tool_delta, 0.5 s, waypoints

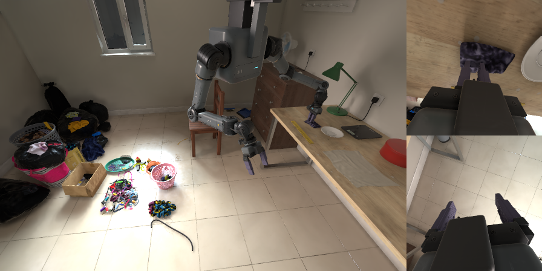R 270 644 596, 34 82 -46, -80 0 -59, 94. L 900 775 1251, 0 100 -1, 21 -1 -98, 20. Base. Camera 1607, 0 60 80, 100 0 0

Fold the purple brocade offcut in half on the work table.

R500500500 L501500518500500500500
